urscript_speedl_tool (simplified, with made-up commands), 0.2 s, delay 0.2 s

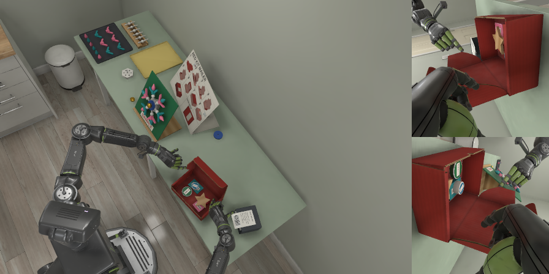R 224 1448 384, 46 53 71, -84 0 55, 68, tips 15 -12 123, 16 98 126, 6 44 75, -10 40 66, -21 39 59. L 8 1446 629, 77 53 36, -42 0 91, 68, tips 15 12 123, 16 -99 125, 6 -43 74, -10 -40 66, -21 -39 60. Base. Camera 2444, 9 88 47, 100 -10 0

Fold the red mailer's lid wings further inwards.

right: speedl(in_tool([0.000, 0.000, 0.000, 0.00, 0.00, 0.00]), a=5)
right: rq_move(66)
right: set_thumb([0.000, 0.000, 0.000])
right: set_index([0.000, 0.000, 0.000])
right: set_middle([0.000, 0.000, 0.000])
right: set_ring([0.000, 0.000, 0.000])
right: set_little([0.000, 0.000, 0.000])
left: speedl(in_tool([0.000, 0.000, 0.000, 0.00, 0.00, 0.00]), a=5)
left: rq_move(74)
left: set_thumb([0.000, 0.000, 0.000])
left: set_index([0.000, 0.005, 0.001])
left: set_middle([0.000, 0.000, 0.000])
left: set_ring([0.000, 0.000, 0.000])
left: set_little([0.000, 0.000, 0.000])
set_base([0.000, 0.000, 0.00])
